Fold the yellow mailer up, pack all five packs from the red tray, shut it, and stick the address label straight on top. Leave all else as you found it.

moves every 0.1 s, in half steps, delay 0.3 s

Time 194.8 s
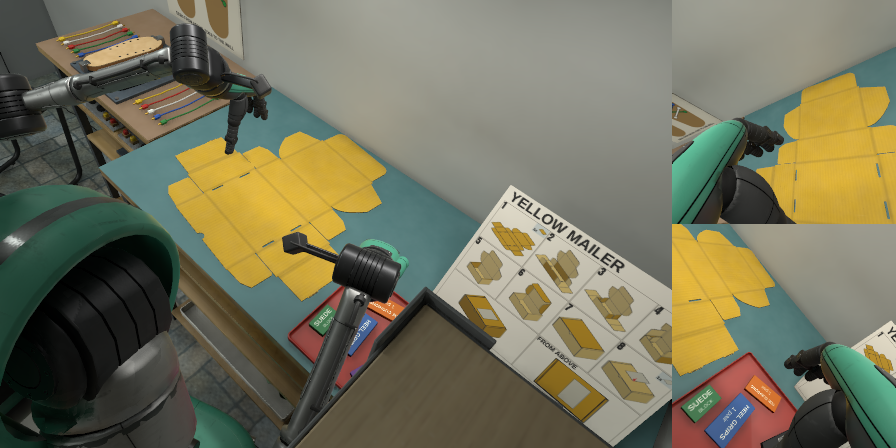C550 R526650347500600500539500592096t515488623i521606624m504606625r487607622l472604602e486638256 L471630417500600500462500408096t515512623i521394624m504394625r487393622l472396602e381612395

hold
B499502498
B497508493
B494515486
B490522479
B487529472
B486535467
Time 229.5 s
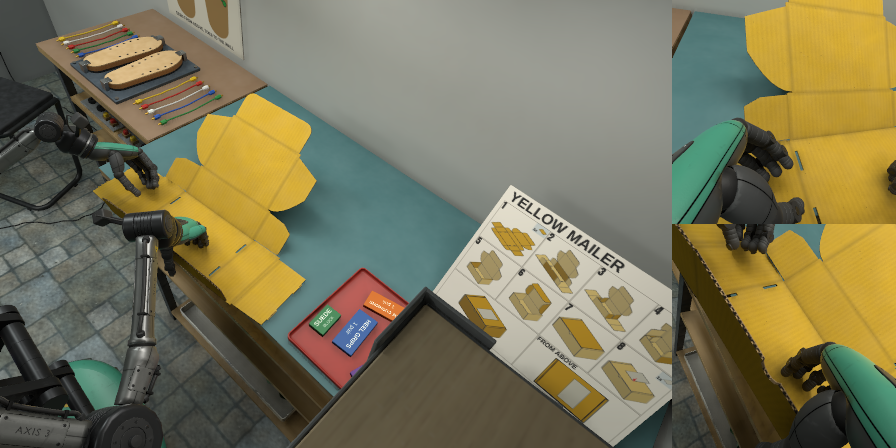C550 R435699391498599489518512598076t516506625i521593625m505600624r488591622l473588609e441668291 L406691434552569449444482419031t515476624i521430625m504430625r488430622l473428609e303685392

R500522493484500506500t499502500i500494501m500494502r500495500l499500500 L486498529476472501500
R498522492484500506500t499500500i500494500l500499500 L486498529476474501500
R499524494484500506500t499498500i500495500l500499500 L487496527477474499500
R499524494484500506500r500499500 L489496529478472500500
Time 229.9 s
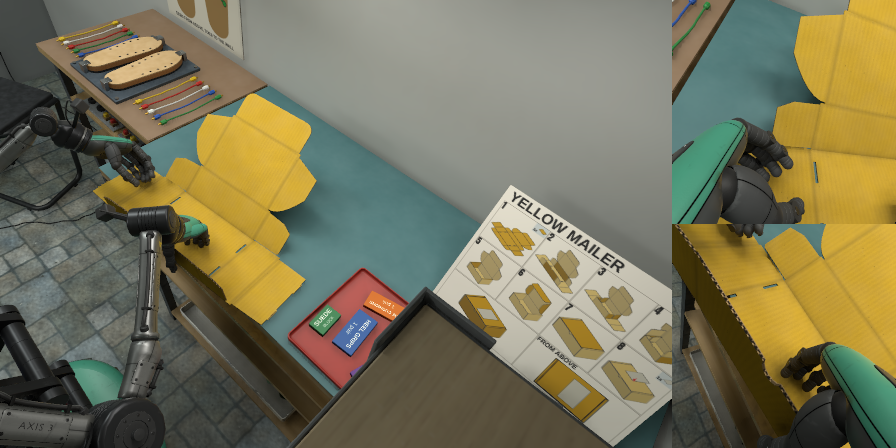C550 R435699391496599486518514597069t516511625i521592625m504599623r488590622l473588609e442668293 L403690439561561450460470414031t515476624i521430625m504430625r488430622l473428609e305686389

R500524493484500506500r500499500l500499500 L495498530478472500500
R500524493t500499500 L503500533477472499500
R500524493487498506500 L512502534477474499500
Rt500499500 L518502535478474500500e523494520
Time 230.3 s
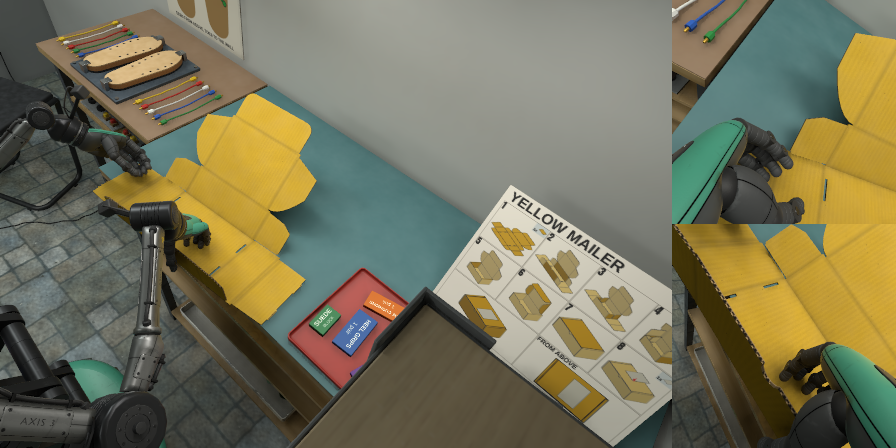C550 R435698392494598483518518597068t515509625i521586626m504598623r488586622l473587609e442668295 L400689445571553453478454414031t515476624i521430625m504430625r488430622l473428609e307686388

Ri500501500 L518502538477472502500e512490529
L515502540477472502500e517490525
L518500538477472499500e528490520
L524502537477472499500e525488523
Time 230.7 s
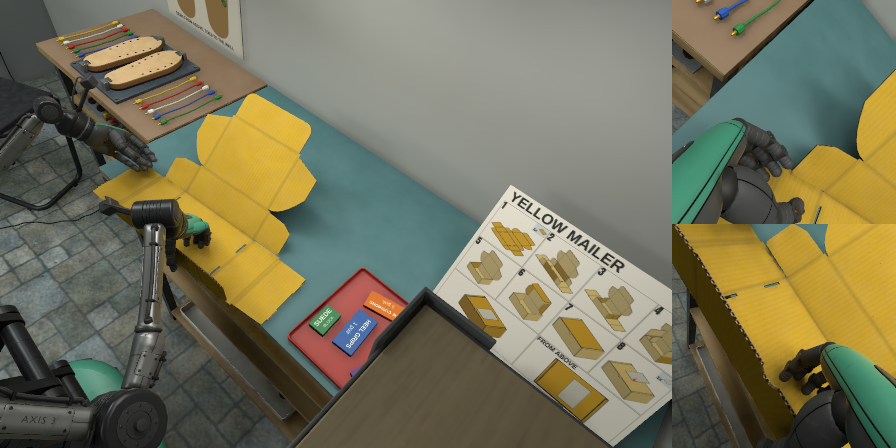C550 R435698392494598482518519597069t515508625i521586626m504597623r488585622l473586610e442668296 L403688454581544462496438421031t515476624i521430625m504430625r488430622l473428609e313686391

L526504538478474500500e519486529
L525506539483478501500e522486528
L535516541490486501500e532484525
Rt500499500 L546522539
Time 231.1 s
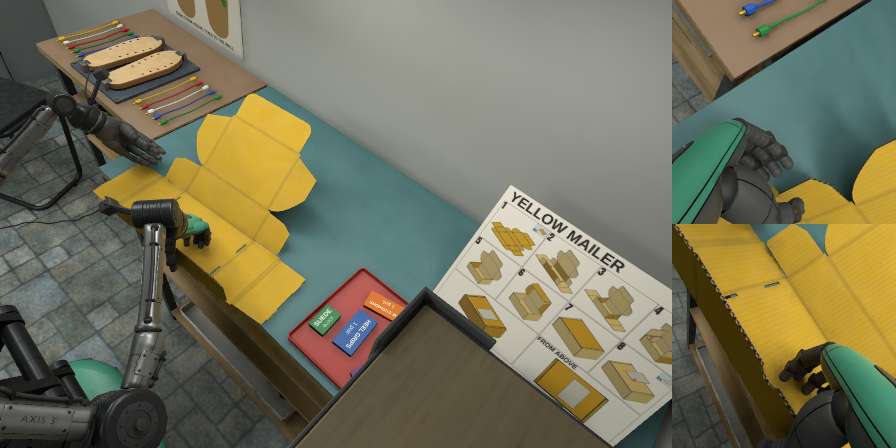C550 R435698392494598481518519597069t515508625i521586626m504597623r488585622l473586610e442668296 L406688461587539471510427433031t515476624i521430625m504430625r488430622l473428609e317683396

L547516516
L543506489e512494508
L538500477e498498506
L536500473e502498501
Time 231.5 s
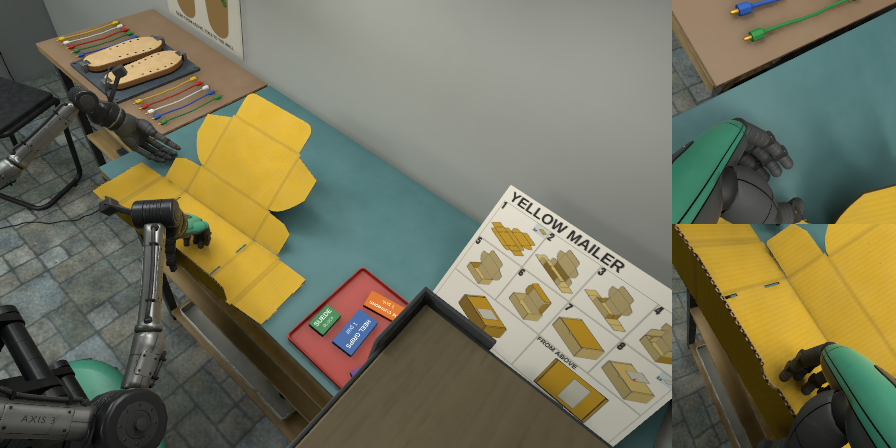C550 R435698392494598481518519597069t515507625i521586626m504597623r488585622l473586610e442668296 L414691470590537477517421441031t515476624i521430625m504430625r488430622l473428609e324680402

L537500472e510500495
L533496471e506500499
L514482471e486500507
L494468472e478502505
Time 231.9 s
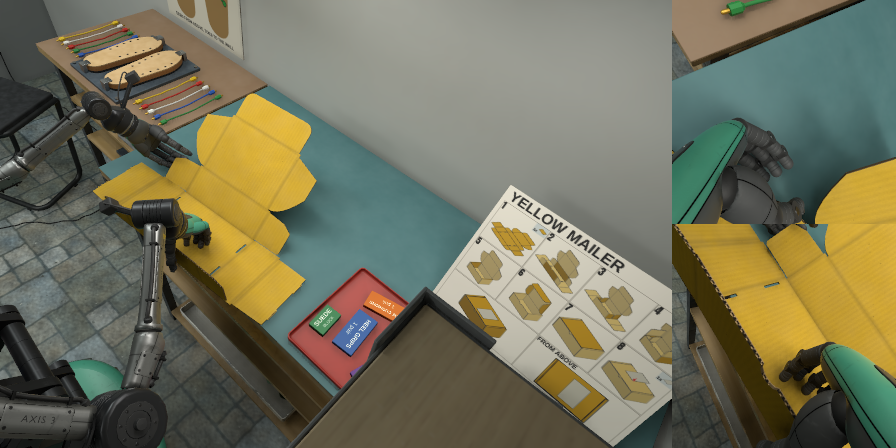C550 R435698392494598481518519597070t515507625i521586626m504597623r488585622l473586610e442668296 L422692466590537477517422440031t515476624i521430625m504430625r488430622l473428609e326679403

L492462469498502496500e485504498
L502464463496504495500
L510468462495506492500
L519474460493508488500
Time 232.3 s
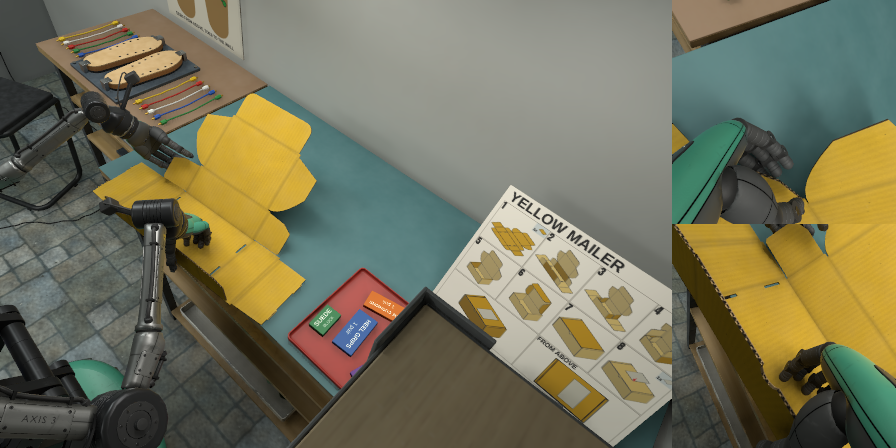C550 R435698392494598481518519597070t515507625i521586626m504597623r488585622l473586610e442668296 L424687459590537477517422440031t515476624i521430625m504430625r488430622l473427609e324679403

L528480461493510488500r500501499
L530488467496510491500e501500498
L499494490509514494500e476498511
L459500519523518498500
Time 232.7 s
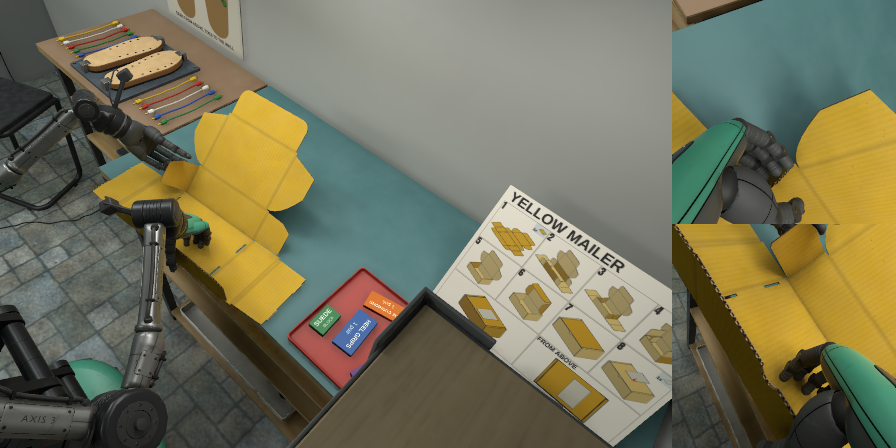C550 R435698392494598481518519597070t515507625i521586626m504597623r488585622l473586610e442668296 L426680450591530472509418443031t515476624i521430625m504429626r488429622l473427609e324680401

L442502534528520501500m501501499
L444500535529522502500
L449500524531522501500
L454502513531522501500m500500501
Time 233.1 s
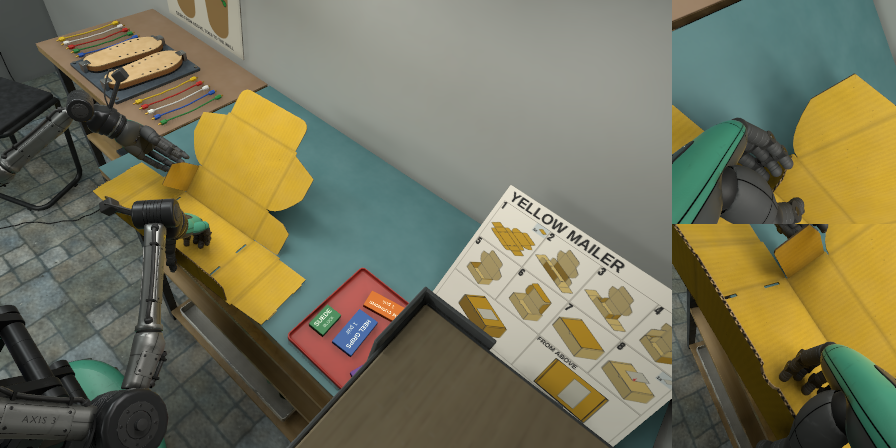C550 R435698392494598481517519597070t515507625i521586626m504597623r488585622l473586610e442668296 L423679449589530465499424435031t515476624i521430625m504430626r488430621l473428609e319680402

L457506504529522502500
L462508497529520502500
L466510490531520501500
L467510488531522501500
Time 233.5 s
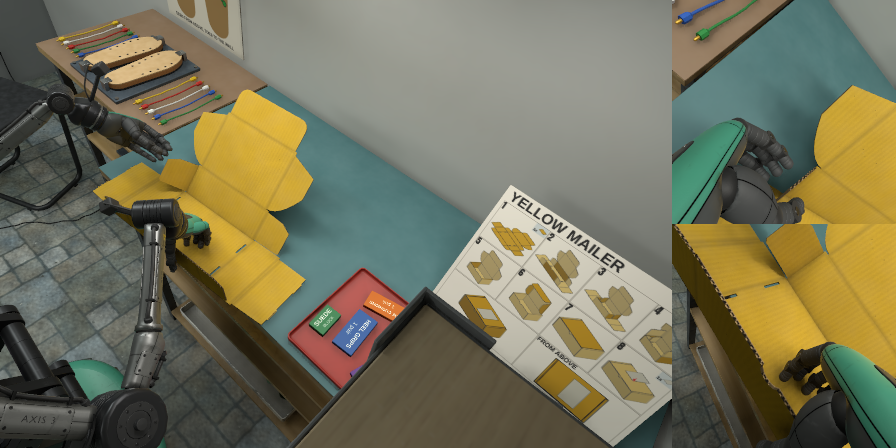C550 R435698392494598481518519597070t515507625i521586626m504597623r488585622l473586610e442668296 L412679453582539458488441420031t515476624i521430625m505430625r488430621l473428609e308679405

L465512487529522502500
L465512487529522502500
L468512484529522502500
L472512480529522502500
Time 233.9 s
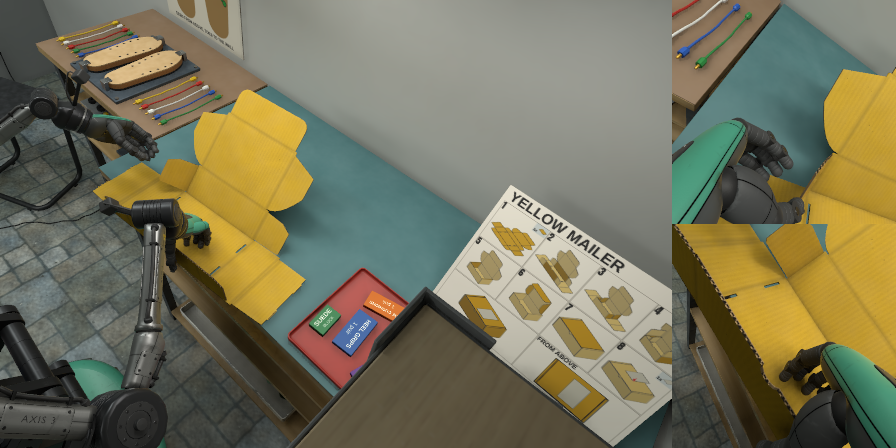C550 R435698392494598481518519597070t515507625i521586626m504597623r488585622l473586610e442668296 L403681451575550456475460412031t515476624i521430625m504430626r488430621l473428609e298678403

L474510474529522499500
L474510469529522499500
L474510467529520502500
L474510467529520502500
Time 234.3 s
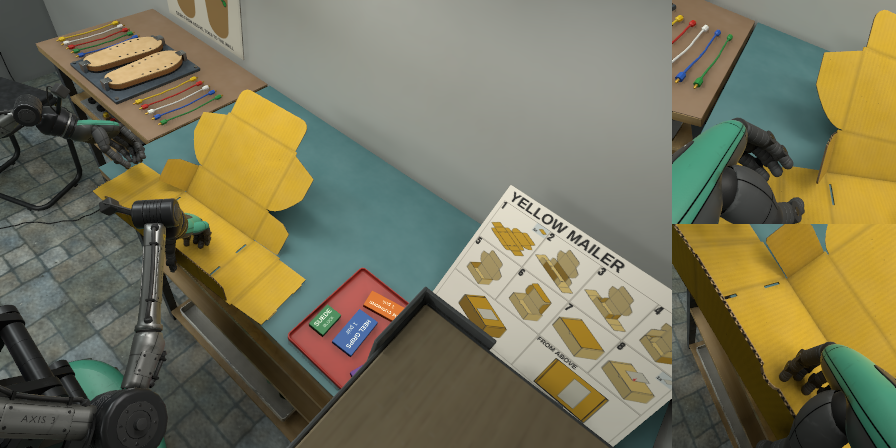C550 R435698392494598481518519597070t515507625i521586626m504597623r488585622l473586610e442668296 L396684447567560457460480410031t515476624i521430625m504430626r488430621l473428609e287677401

L477512466529522502500
L479514470528520501500
L489510481516512501500
L497504493
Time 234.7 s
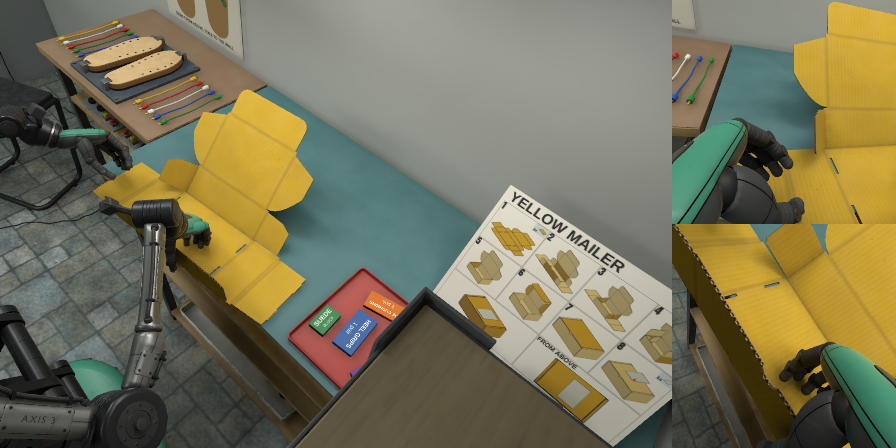C550 R435698392494598481518519597070t515507625i521586626m504597623r488585622l473586610e442668296 L389686440560570462447500415031t515476624i521430625m504430626r488430621l473428609e278674396

hold
hold
R499526490 L489508481501500498500
L475514461505500496500
L479516451505500496500
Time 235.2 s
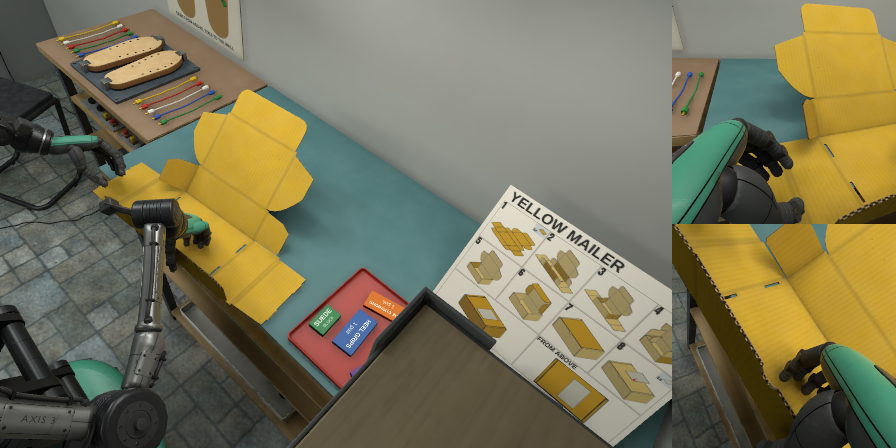C550 R435698392494598481518519597070t515507625i521586626m504597623r488585622l473586610e442668296 L387688437557574465441508420031t515476624i521430625m504430626r488430621l473428609e272672393

R498528489 L494514451505500496500
L523508453
L548504462
L564498486
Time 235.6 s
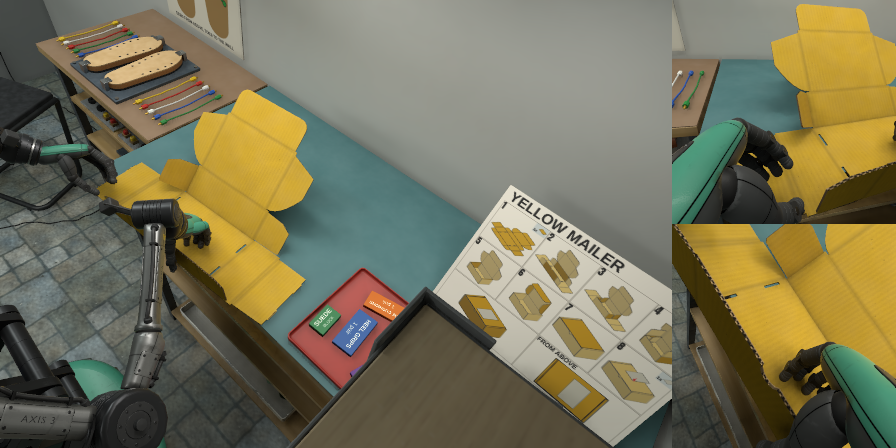C550 R435698392494598482518519597070t515506625i521586626m504597623r488585622l473586610e442668296 L383690430559574467441512420031t515476624i521430625m504430626r488430621l473428609e267671385

L566494511496502502500
L567494529491502506500
L567496536486500510500
L572498525480498516500
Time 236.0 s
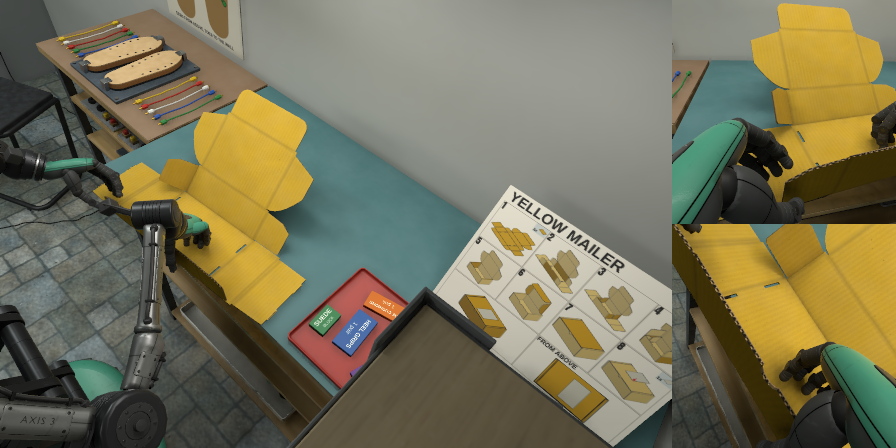C550 R435698392494598482518519597071t515506625i521586626m504597623r488585622l473586610e442668296 L391691422560573468441514420031t515476624i521430625m504430626r488430621l473428609e273676382

L575502505476498518500
L571506481476500518500
L564506463478500517500t502497500
L547508445478500517500
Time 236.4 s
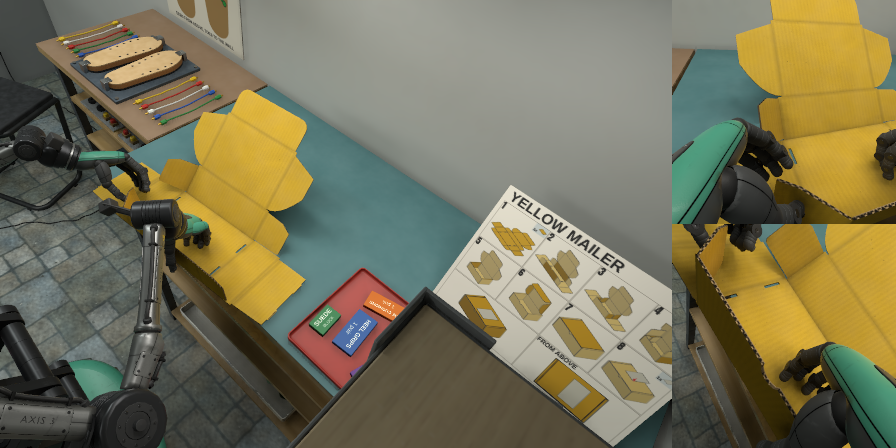C550 R435698392494598482518519597070t515506625i521586626m504597623r488585622l473586610e442668296 L405690427554574460440501420033t514478625i521430625m504430626r488430621l473428609e290681394

L530508438479500515500t502498500
L514506459486498510500t502500500
L502502489498498503500
L476502530508500495500t501502500
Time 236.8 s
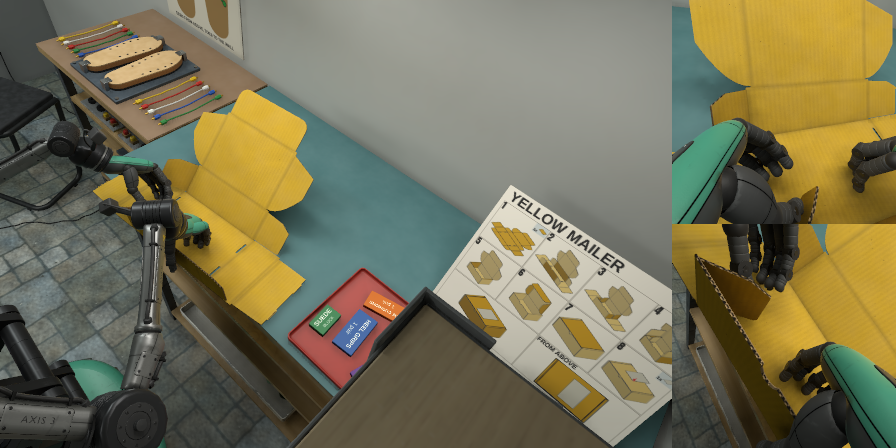C550 R435698392494598482518519597070t515506625i521586626m504597623r488585622l473586610e442668296 L417691419544572447441479422030t514475624i521430625m504430626r488430621l473428609e307683398

L451502559515502488500
L436500571518502487500t500502500
L436500566518502490500t499502500
L454498554519506503500t499501500
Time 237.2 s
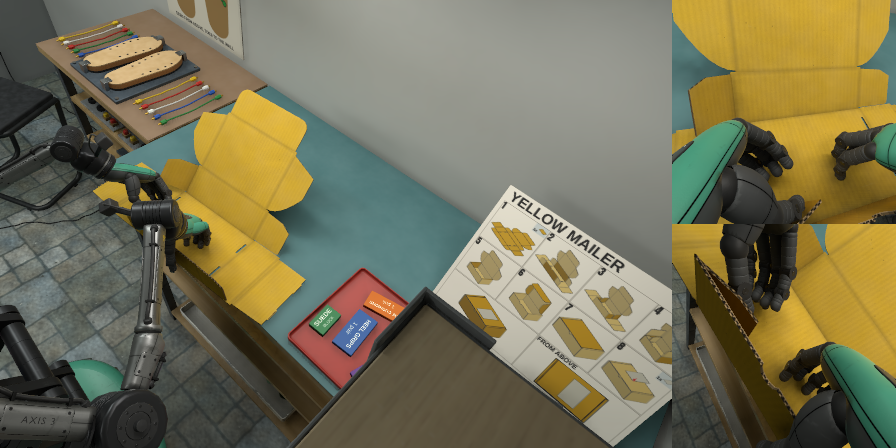C550 R435698392494598482518519597070t515506625i521586626m504597623r488585622l473586610e442668296 L417692416543572445442475422029t516474624i521430625m504430626r488430621l473428609e307683397

L472496539520510517500
L483496534517510525500
L484498532518512528500
L485500531519512526500
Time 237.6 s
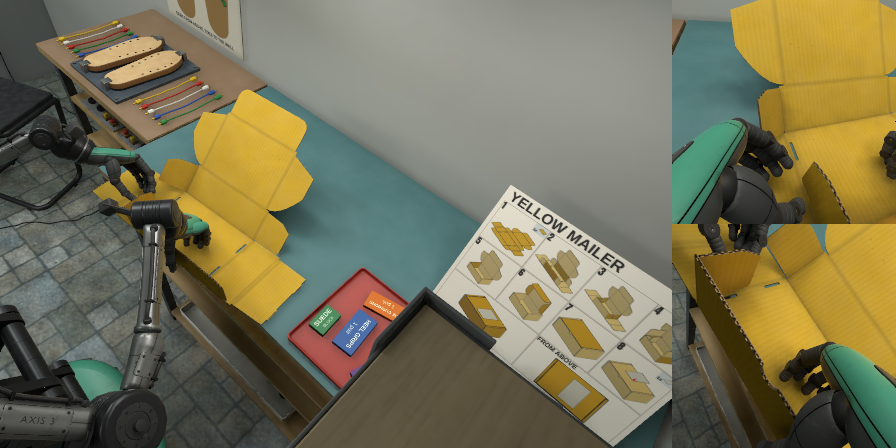C550 R435698392494598482518519597070t515506625i521586626m504597623r488585622l473586610e442668296 L405692429546575453440488421031t516476624i521430625m504430626r488430621l473428609e294680399

L484506528520512525500
L489514521520510525500
L494520513522510526500
L495524508521510523500
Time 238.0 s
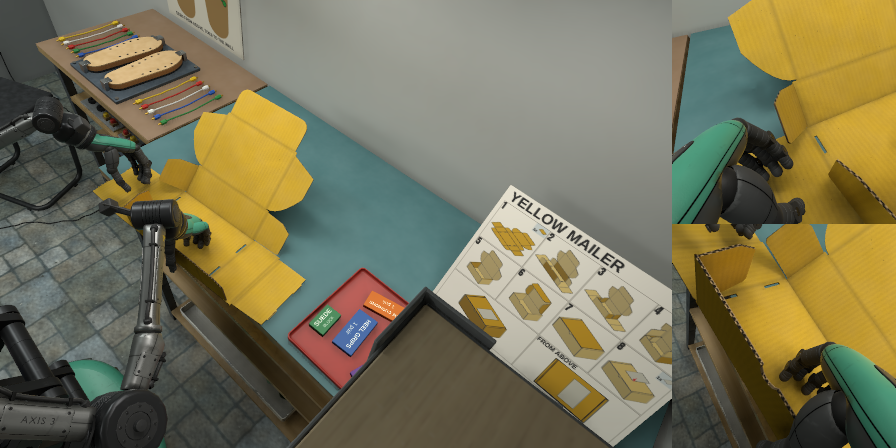C550 R435698392494598482518519597070t515506625i521586626m504597623r488585622l473586610e442668296 L399692437526589463435488425031t515477624i521430625m504430626r488430621l473428609e296674409

L494526506519508519500
L498530503511504512500
L503528502504502505500
L510520506499504502500
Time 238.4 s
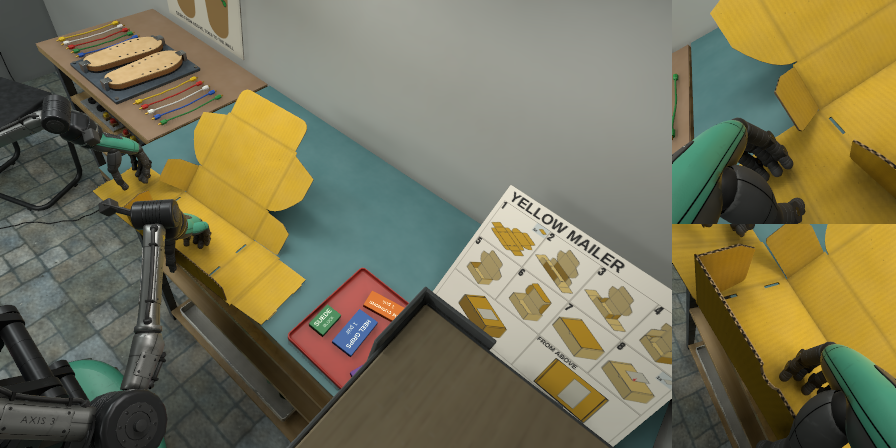C550 R435698392494598482518519597071t515506625i521586626m504597623r488585622l473586610e442668296 L396696441507597476431488429031t515477624i521430625m504430626r488430621l473428609e298671413

L512516510499508502500m499497501
L515514514499510502500r500498501
L517512518497510501500i500496501m499492503
L517512518497510501500i500494501m500491503r499496502
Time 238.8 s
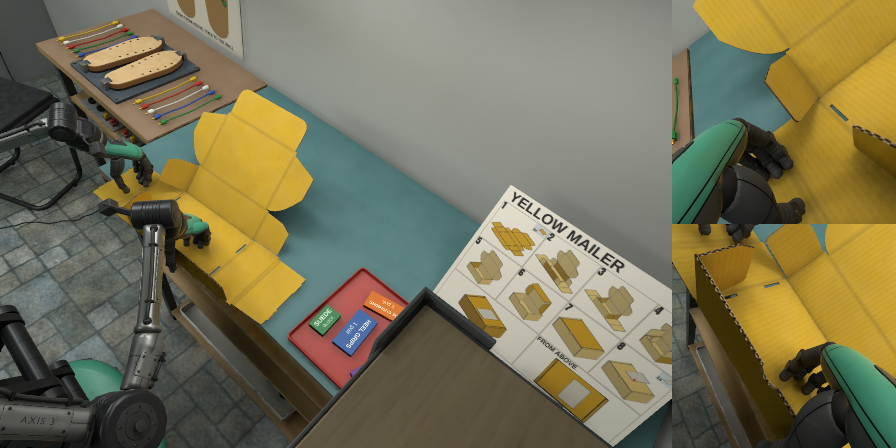C550 R435698392494598482518519597071t515506625i521587626m504598623r488585622l473586610e442668296 L396700442501598482430488430028t515477624i521432625m504434624r488431621l473428609e299671414

L515512514497510501500i500494501m500490503r499495502
L511512509i500493501m500489504r499494502
Lm500489504
Li500494501m500489504r500493502
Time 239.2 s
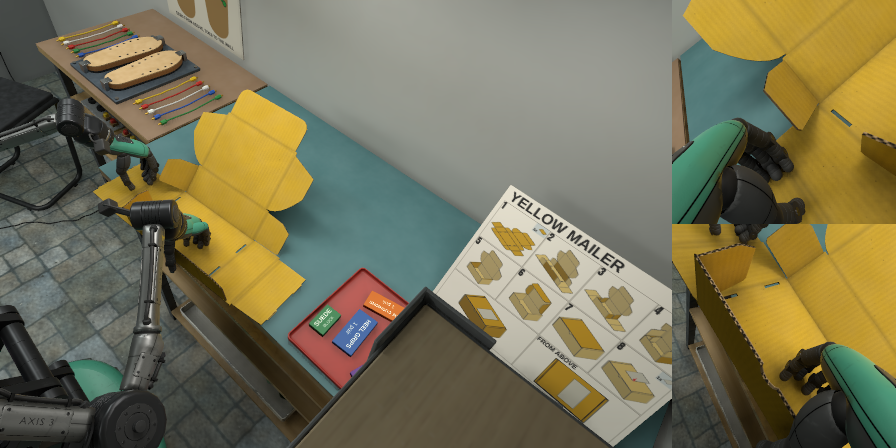C550 R435698392494598482518519597071t515506625i521587626m504598623r488585622l473586610e442668296 L399700445500598482425488435027t515477624i521434625m504435623r488433620l473428609e301670415

Lm500488504r500493502
Lm500488504r500493502
Lm499487504r500493502
L502510501t500503500i501494501m499483504r500489501l500497500
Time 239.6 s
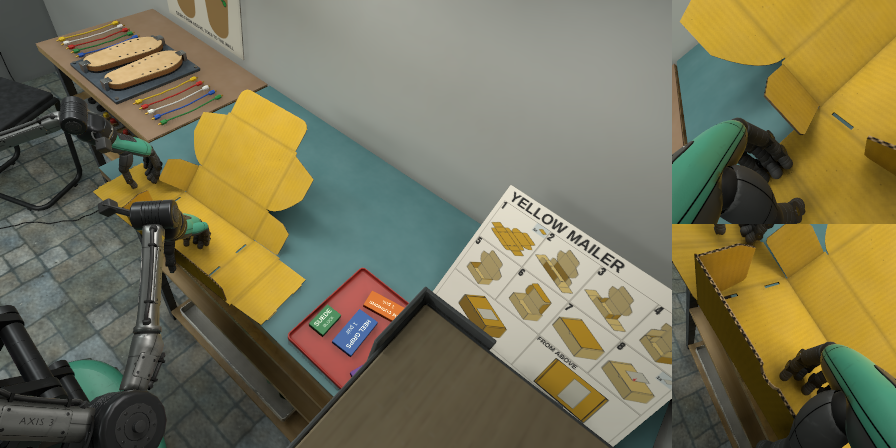C550 R435698391494598482518519597071t515506625i521587626m504598623r488585622l473586610e442668296 L400699446499598482423488437030t515476624i521429625m504433624r488431621l473428609e303670416

R499530490 L493486496495500497500t500509500i501488500m499477503r500487501l500491500
R499532490 L484460492495498490500t500514500i500485500m500475502r500480500l500488500
L481462493492494479500t500517500i500487499m500476497r500484499l500487500
R499532487487500506500 L483480496491492470500t500518500i499487500m501489498r500486499l500487498
L485494498490490467500t500517500i500488500m500492499r500488499l500488496
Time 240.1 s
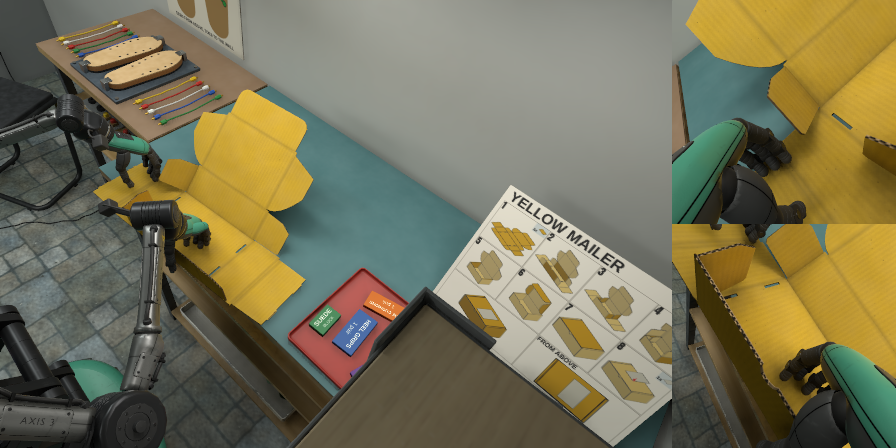C550 R435698392494598482518519597071t516506625i521587625m504598623r488585622l473586610e442668295 L398697445501598481423489437049t515482624i522420626m503415628r488420623l473421610e301670416

L487496499491490466500t500516499i500485499m500493500r500487500l500490496
L487496499491490466500t500511498l500493497
L487496499491490466500l499493497
L487496499493490467500l499494497
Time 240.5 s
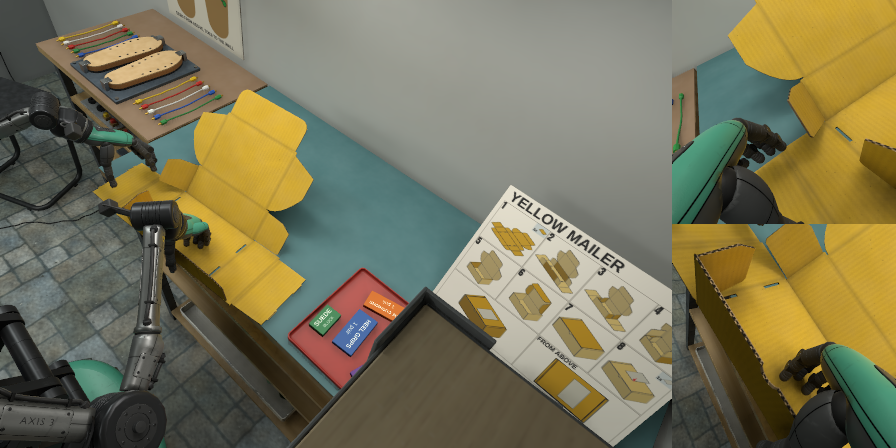C550 R435698392494598482518518597071t515506625i521587625m504598623r488585622l473586610e442668295 L395692444524594476426502432089t515504625i521402626m504399625r488401622l473406607e291671411

L486498500493490467500r500499500
L487498499491492466500
L487498499491492466500
L487500499491490466500
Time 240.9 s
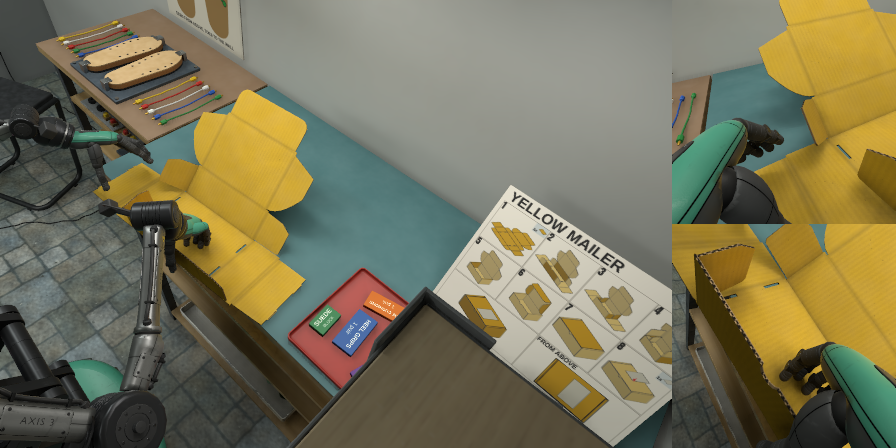C550 R435698392494598482518518597071t515506625i521587625m504598623r488585622l473586610e442668295 L393690444549583474434516427096t515512623i521394624m504394625r488394622l472398603e281673401

L485502498493490467500
L475502498502494468500
L465504499511496471500
L458506502519496474500
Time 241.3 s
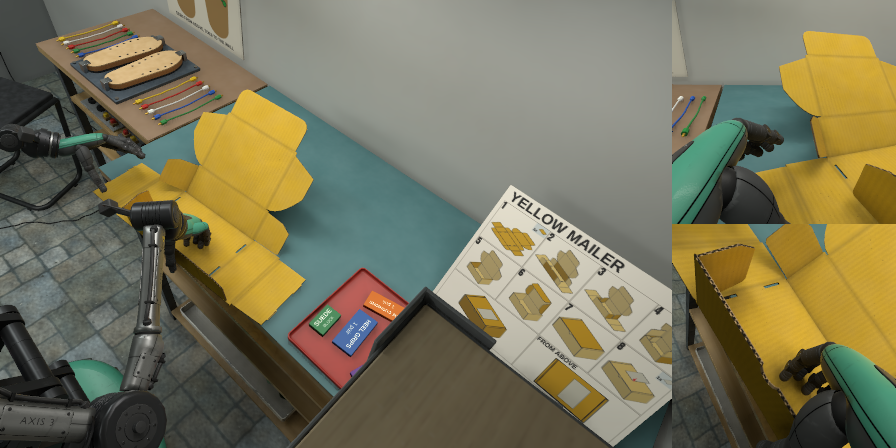C550 R435698392494598482518518597071t515506625i521587625m504598623r488585622l473586610e442668295 L390689443570566473444527421096t515512623i521394624m504394625r488393622l472396602e275676390

L456508503525496476500
L454508501527498477500
L457514496524500477500
L472548492517500485500e546524444
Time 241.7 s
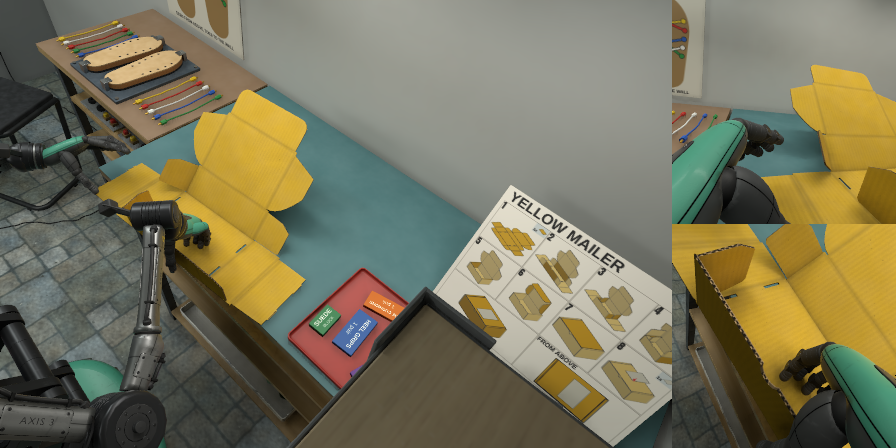C550 R435698392494598482518518597071t515506625i521587625m504598623r488585622l473586610e442668295 L382689443583552482455545423096t515512623i521394624m504394625r488393622l472396602e270675379

L494576491e531514477
L530558509e528514516
L557516527
L553462522
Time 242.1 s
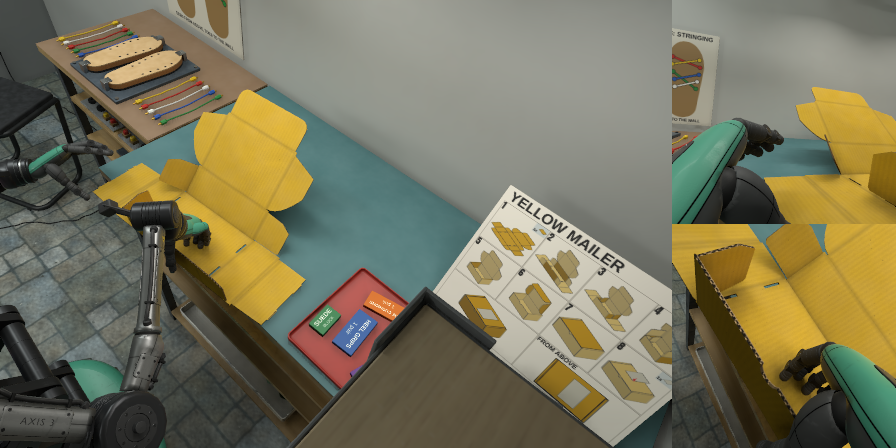C550 R435698392494598483518518597071t515506625i521587625m504598623r488585622l473586610e442668295 L374696443590542490463562430096t515512623i521394624m504394625r488393622l472396602e279682361

L536426511497502501500e483492534
L537440524489510502500
L546476546480520506500
L551496558476524508500
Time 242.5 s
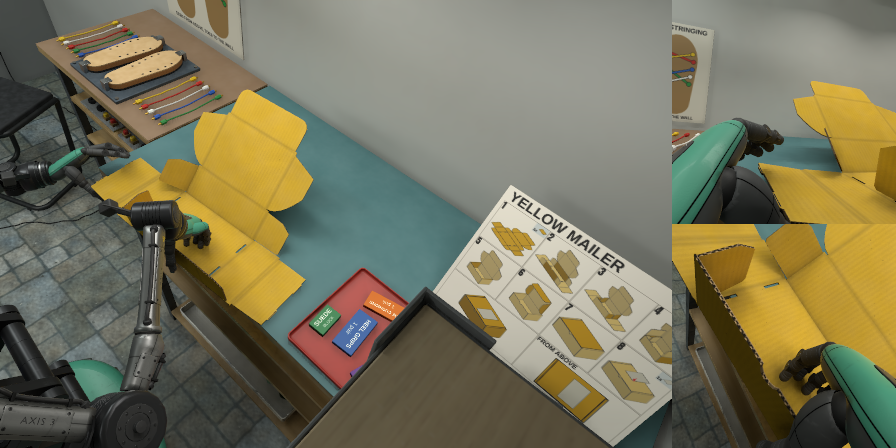C550 R435698392494598482518518597071t515506625i521586625m504597623r488585622l473586610e442668295 L383695446590542489463562431096t515513623i521394624m504394625r488393622l472396602e284684367

L550500556476524508500
L546502543474520512500t500499500
L541506536470514517500
L543508530471510519500
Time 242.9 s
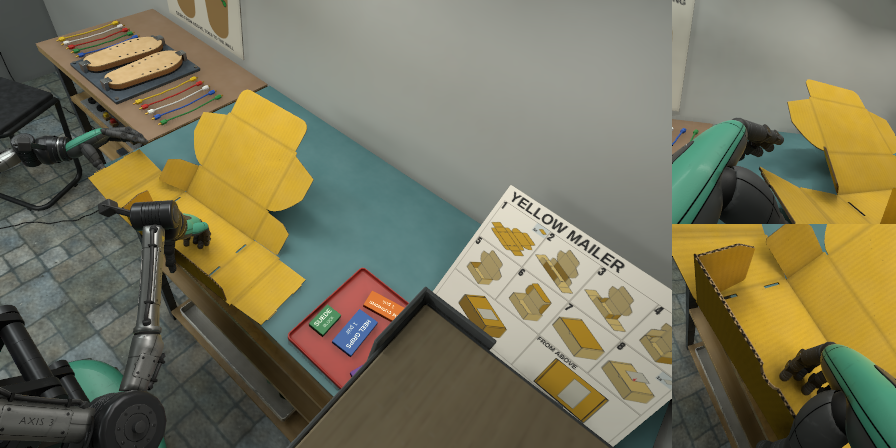C550 R435698392494598482518518597071t515506625i521587625m504597623r488585622l473586610e442668295 L392689454585543470450550429096t515513623i521394624m504394625r488393622l472396602e284681386

L546510529471508519500t501499500
L547512527470508521500t501498500
L545510526472508522500t502497501
L545506519476510523500t502496501
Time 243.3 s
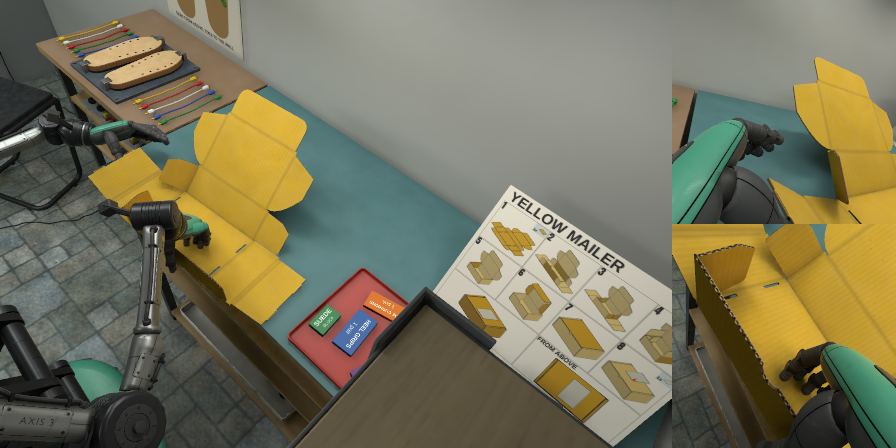C550 R435698392494598483518518597071t515506625i521587625m504598623r488585622l473586610e442668295 L401691461576543451437528427096t514512622i521394624m504394625r488393622l472396602e291676404

L546502510482514524500
L547496497487518527500
L546490487492520528500
L545490481493520526500
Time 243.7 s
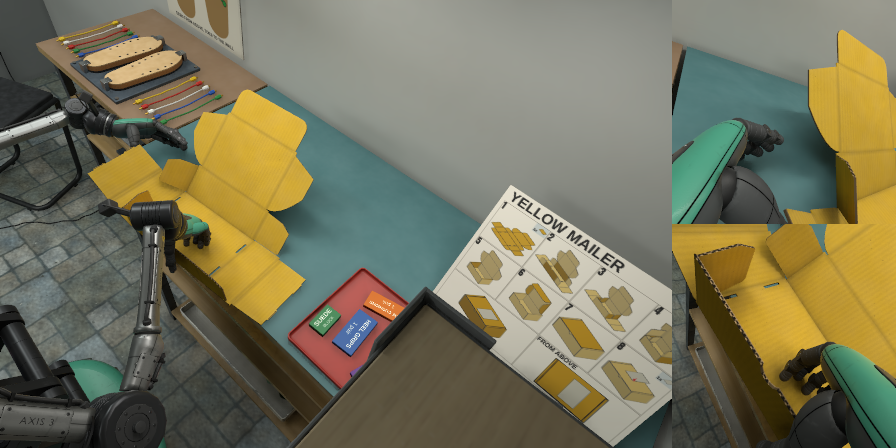C550 R435698392494598482518518597071t515506625i521587625m504597623r488585622l473586610e442668295 L410692464565543437429502429096t515510623i521394624m504394625r488393622l472396602e302669416

L546488477493520522500
L546484472492518516500t503498501
L548482466487516509500
L543486463478510500500
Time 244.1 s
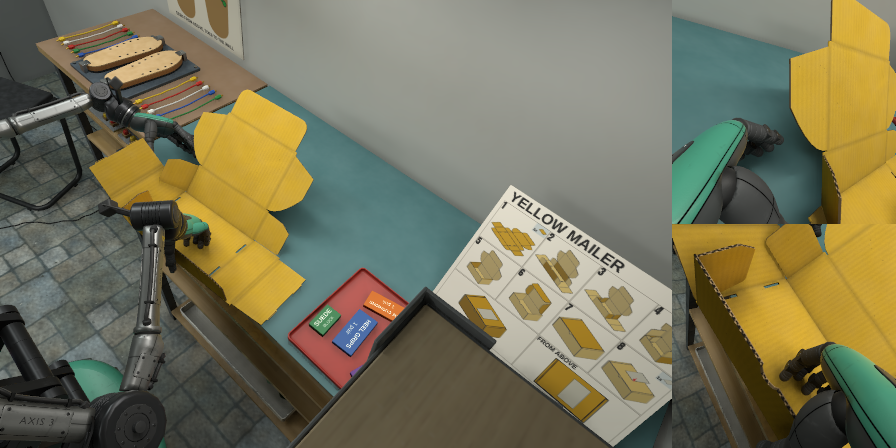C550 R435698392494598482518518597071t515506625i521587625m504597623r488585622l473586610e442668295 L418691461545549425421483441096t515509623i521394624m504394625r488393622l472396602e315662424

L533492464473502494500
L520498477482498495500t502499500
Lt502500500
hold
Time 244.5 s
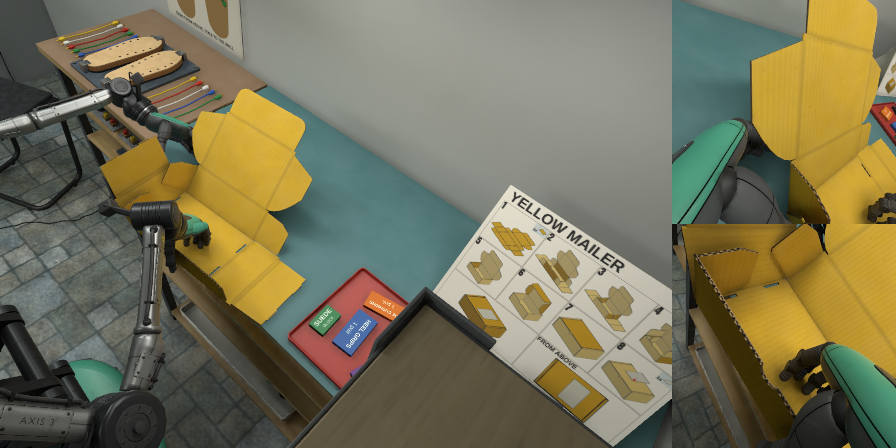C550 R435698392494598483518518597071t515506625i521586625m504597623r488585622l473586610e442668295 L426687453535540415416473453096t516508624i521394624m504394625r488393622l472396602e327658426

hold
hold
Lt501500500
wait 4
Lt501500500
hold
hold
Li499501500
hold
Li500502500
Li500502500
Li500504501
